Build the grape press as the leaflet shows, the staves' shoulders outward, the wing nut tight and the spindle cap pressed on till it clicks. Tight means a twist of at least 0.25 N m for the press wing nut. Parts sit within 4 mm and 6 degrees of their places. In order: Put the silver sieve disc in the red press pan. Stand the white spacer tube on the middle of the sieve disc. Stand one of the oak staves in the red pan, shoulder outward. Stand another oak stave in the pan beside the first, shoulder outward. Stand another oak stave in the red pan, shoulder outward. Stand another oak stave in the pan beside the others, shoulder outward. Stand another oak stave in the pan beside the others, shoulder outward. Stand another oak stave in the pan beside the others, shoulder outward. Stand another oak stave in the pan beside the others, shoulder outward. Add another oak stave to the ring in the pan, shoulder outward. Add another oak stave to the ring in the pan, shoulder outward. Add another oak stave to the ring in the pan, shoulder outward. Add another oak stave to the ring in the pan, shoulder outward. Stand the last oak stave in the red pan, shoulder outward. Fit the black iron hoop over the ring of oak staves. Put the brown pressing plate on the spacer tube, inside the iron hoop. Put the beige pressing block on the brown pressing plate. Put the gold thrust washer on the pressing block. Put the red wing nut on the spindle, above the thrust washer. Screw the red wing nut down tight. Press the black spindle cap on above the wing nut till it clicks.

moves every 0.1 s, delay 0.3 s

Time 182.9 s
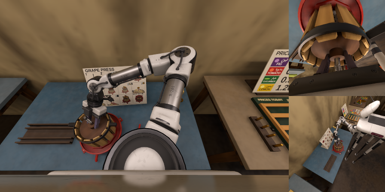C555 R430631296472583451587501450042e534558331 E500554

hold
hold
hold
hold
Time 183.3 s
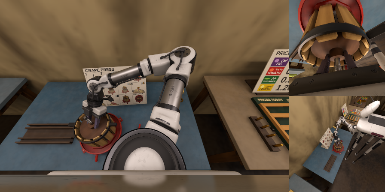C555 R430631296472583451587501451042e534559331 E500554

hold
R502493504
R507481511
R513471519500500499496
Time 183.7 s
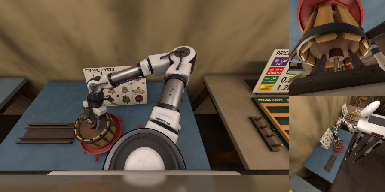C555 R431631295472583451587501451068e534559331 E500554

R518466524501500499500
R528472529502498499500
R541483535504497498506
R553495539505496497500e537499476
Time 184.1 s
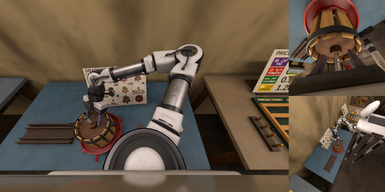C555 R435622302473583452587500451068e540555327 E500554

R558504540506496497500
R559512538506495497500
R558518537506495496500
R557520536507495496500
